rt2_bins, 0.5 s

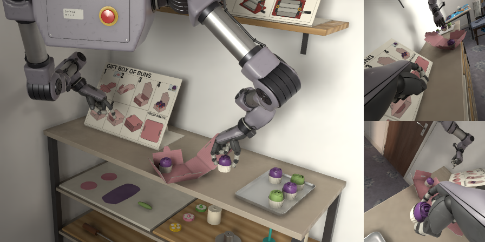R 213 -367 88, 0 0 -100, 26 97 0, 29, tips 15 15 124, 23 74 126, 5 44 68, -12 41 61, -27 39 55. L 461 142 116, -2 -12 -99, -16 98 -12, 0, tips 33 -78 95, 26 -110 121, 5 -40 63, -11 -38 58, -27 -36 55. Base. Camera -1162 -341 764, 93 9 -36, 11 -99 4

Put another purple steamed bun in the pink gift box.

0 135 221 126 128 128 128 217 128 128 128 128 128 128 128 128 128 128 128 128 128 128 128 128 128 128 128 128 128 255 128 128 128 128 128 128 128 128 128 128 128 128 128 128 128 128 128 128
